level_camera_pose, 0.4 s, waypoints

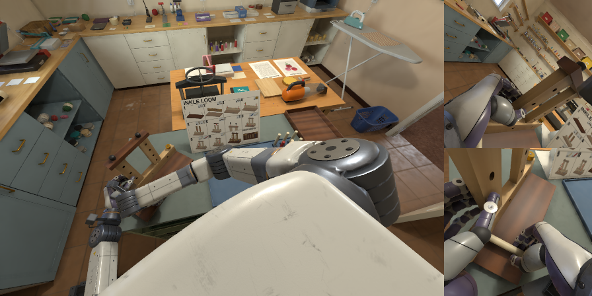R -339 698 183, -41 89 -19, 41 37 83, 17, tips 15 32 124, 22 64 126, 4 64 125, -12 56 120, -28 61 109. L -403 608 265, 49 7 87, 87 1 -49, 16, tips 15 -29 125, 20 -60 126, 3 -61 125, -13 -61 121, -27 -57 109. Base. Camera 1611, 0 82 57, 100 0 0
R415674296459589481541537583017t500500500i500500500m500500500r500500500l500500500 L399652316549507587587501451016t500500500i500500500m500500500r500500500l500500500 B500500500

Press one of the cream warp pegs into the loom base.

R415675296459589481541537584027t500494500i499504500m500504500r500515501l500508500 L399654316549508587587500451001t499472490i500518493m500506498r500503499l500501499
